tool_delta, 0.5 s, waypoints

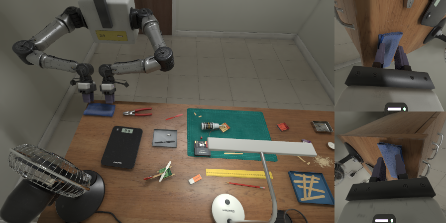R -473 755 596, -5 78 -62, 10 62 78, 26. L -343 757 590, -2 78 -62, 1 -62 -78, 26. Base. Camera 811, -1 83 56, 100 1 0

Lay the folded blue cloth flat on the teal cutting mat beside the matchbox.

R514480500464514553516 L515519501536513447516 B500500500
